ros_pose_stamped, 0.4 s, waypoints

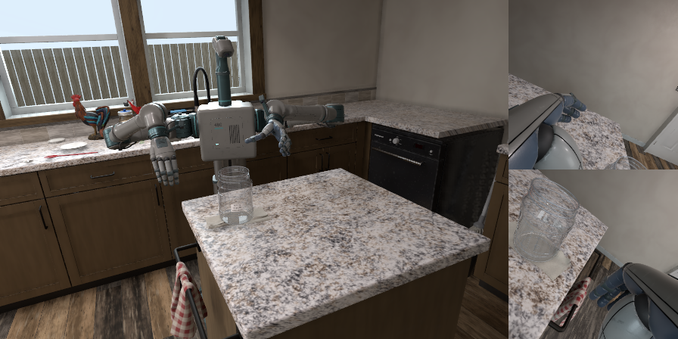R 545 -189 1040, -3 3 -100, 96 28 -2, 60, tips 15 10 122, 21 85 123, 4 85 123, -13 85 119, -28 87 105. L 573 112 1135, 59 -70 -41, -76 -65 0, 93, tips 15 26 115, 21 -119 109, 4 -121 113, -13 -121 109, -29 -115 87. Camera 1553 8 1413, -94 7 -34, 9 99 -5
right_pose: {position: {x: 0.5448, y: -0.1895, z: 1.0400}, orientation: {x: -0.598, y: -0.801, z: -0.002, w: 0.023}}
right_gripper: {position: 0.0599}
right_thumb: {thumb_x: 0.0150, thumb_y: 0.0101, thumb_z: 0.1222}
right_index: {index_x: 0.0215, index_y: 0.0852, index_z: 0.1232}
right_middle: {middle_x: 0.0040, middle_y: 0.0850, middle_z: 0.1235}
right_ring: {ring_x: -0.0126, ring_y: 0.0851, ring_z: 0.1193}
right_little: {little_x: -0.0279, little_y: 0.0867, little_z: 0.1051}
left_pose: {position: {x: 0.5726, y: 0.1123, z: 1.1347}, orientation: {x: 0.762, y: -0.354, z: 0.491, w: 0.228}}
left_gripper: {position: 0.0931}
left_thumb: {thumb_x: 0.0148, thumb_y: 0.0261, thumb_z: 0.1147}
left_index: {index_x: 0.0213, index_y: -0.1189, index_z: 0.1092}
left_middle: {middle_x: 0.0039, middle_y: -0.1205, middle_z: 0.1131}
left_ring: {ring_x: -0.0125, ring_y: -0.1210, ring_z: 0.1092}
left_little: {little_x: -0.0290, little_y: -0.1154, little_z: 0.0874}

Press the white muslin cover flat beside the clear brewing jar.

right_pose: {position: {x: 0.5175, y: -0.2194, z: 1.0562}, orientation: {x: -0.610, y: -0.793, z: 0.003, w: 0.001}}
right_gripper: {position: 0.0601}
right_thumb: {thumb_x: 0.0151, thumb_y: 0.0102, thumb_z: 0.1222}
right_index: {index_x: 0.0214, index_y: 0.0853, index_z: 0.1232}
right_middle: {middle_x: 0.0040, middle_y: 0.0848, middle_z: 0.1234}
right_ring: {ring_x: -0.0130, ring_y: 0.0850, ring_z: 0.1198}
right_little: {little_x: -0.0275, little_y: 0.0862, little_z: 0.1049}
left_pose: {position: {x: 0.5728, y: 0.1122, z: 1.1346}, orientation: {x: 0.763, y: -0.354, z: 0.491, w: 0.228}}
left_thumb: {thumb_x: 0.0147, thumb_y: 0.0262, thumb_z: 0.1148}
left_index: {index_x: 0.0212, index_y: -0.1191, index_z: 0.1085}
left_middle: {middle_x: 0.0038, middle_y: -0.1206, middle_z: 0.1130}
left_ring: {ring_x: -0.0125, ring_y: -0.1212, ring_z: 0.1091}
left_little: {little_x: -0.0292, little_y: -0.1154, little_z: 0.0872}
